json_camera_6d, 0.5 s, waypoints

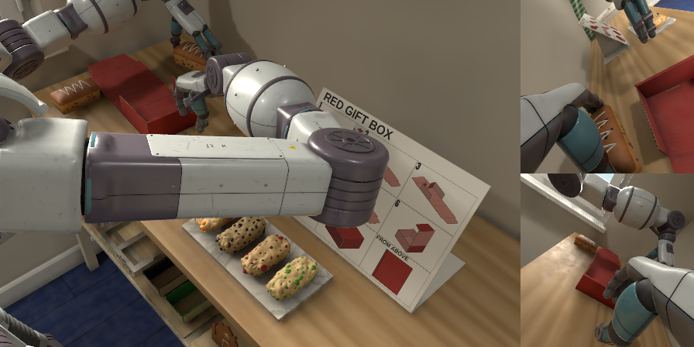R -167 -140 1322, -11 62 78, -56 -68 47, 49, tips 21 23 153, 30 93 154, 6 93 155. L -188 -349 1555, 8 64 76, -80 -41 44, 119, tips 22 19 149, 30 -135 152, 6 -130 154. Base. Camera 938, 0 -73 -68
{"right": {"position": [-0.167, -0.140, 1.322], "rotation": [-0.824, 0.382, -0.419, -0.557, -0.683, 0.472], "gripper": 0.049, "thumb": [0.021, 0.023, 0.153], "index": [0.030, 0.093, 0.154], "middle": [0.006, 0.093, 0.155]}, "left": {"position": [-0.188, -0.349, 1.555], "rotation": [-0.600, 0.642, -0.478, -0.796, -0.415, 0.441], "gripper": 0.119, "thumb": [0.022, 0.019, 0.149], "index": [0.030, -0.135, 0.152], "middle": [0.006, -0.130, 0.154]}, "base": [0.000, 0.000, 0.000]}

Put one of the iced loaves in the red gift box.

{"right": {"position": [-0.168, -0.141, 1.322], "rotation": [-0.824, 0.383, -0.418, -0.558, -0.683, 0.472], "gripper": 0.050, "thumb": [0.022, 0.023, 0.153], "index": [0.030, 0.093, 0.154], "middle": [0.006, 0.093, 0.154]}, "left": {"position": [-0.249, -0.293, 1.492], "rotation": [-0.764, 0.536, -0.359, -0.635, -0.527, 0.565], "gripper": 0.116, "thumb": [0.021, 0.010, 0.150], "index": [0.029, -0.121, 0.156], "middle": [0.006, -0.125, 0.155]}, "base": [0.000, 0.000, 0.000]}
